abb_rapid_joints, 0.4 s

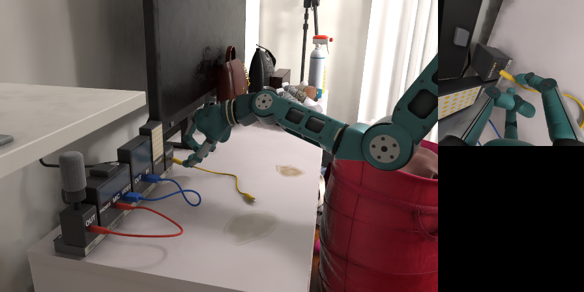R joints 53 21 83 35 -32 145, 491 -447 54, 50 -36 -79, -65 45 -61, 29, tips 0 29 106, 17 10 152, -17 10 153. Torso joints 617. Base. Camera 688 456 405, -28 -90 -33, -96 30 0
MoveAbsJ [53.1,20.8,83.1,34.8,-31.7,145.1], vmax, fine, tool0;
g_MoveTo 28.8;
Set_thumb [0.0,29.4,106.3];
Set_index [16.7,9.7,152.2];
Set_middle [-16.8,9.7,152.7];
Set_torso [616.6];
Set_base [0.0,0.0,0.0];

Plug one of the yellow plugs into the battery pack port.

MoveAbsJ [54.5,19.1,78.8,58.9,-24.9,121.5], vmax, fine, tool0;
g_MoveTo 28.7;
Set_thumb [0.0,29.3,106.4];
Set_index [16.7,9.9,152.2];
Set_middle [-16.8,9.9,152.7];
